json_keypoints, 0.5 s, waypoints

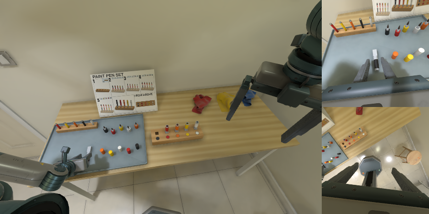R 393 -199 488, 0 0 -100, -34 -94 0, 128. L 361 483 55, 60 22 -77, 34 -94 0, 42. Base. Camera 131 16 807, 65 12 -75, 19 -98 0
{"right": {"points": [393.9, -198.4, 608.5, 418.6, -129.1, 488.2, 367.9, -268.2, 488.8]}, "left": {"points": [288.4, 456.1, 146.8, 371.2, 453.5, 54.6, 350.1, 511.6, 54.8]}, "base": [0.0, 0.0, 0.000]}

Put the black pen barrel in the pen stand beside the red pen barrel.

{"right": {"points": [394.2, -198.5, 608.3, 419.0, -129.3, 488.0, 368.2, -268.3, 488.6]}, "left": {"points": [289.7, 457.5, 116.6, 372.5, 454.8, 24.4, 351.4, 512.9, 24.5]}}
